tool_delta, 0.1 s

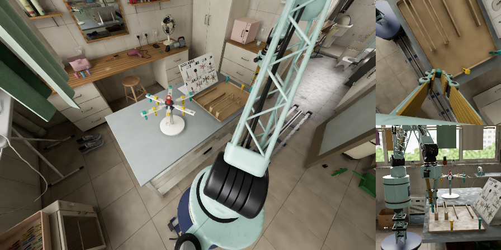R 553 617 918, 1 100 1, -4 -1 100, 19. Base. Camera 1643, 0 79 61, 100 0 0

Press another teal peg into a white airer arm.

R551466481502501505481 B500500500
